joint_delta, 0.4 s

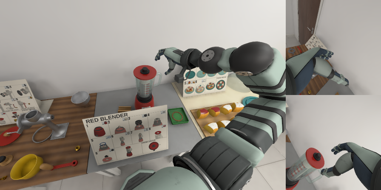R joints 162 82 73 137 77 6 -38, 428 -300 454, 50 4 -86, 86 8 51, 62, tips 12 2 104, 20 76 105, 6 76 105, -8 34 56. L joints 168 47 67 80 74 -23 30, 491 263 693, 55 -77 -33, -70 -64 32, 81, tips 13 10 103, 18 -89 104, 3 -89 105, -11 -90 102. Torso joints 798. Base. Head -28 49. Camera 121 -38 709, 58 -31 -75, -48 -88 0

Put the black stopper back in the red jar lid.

done
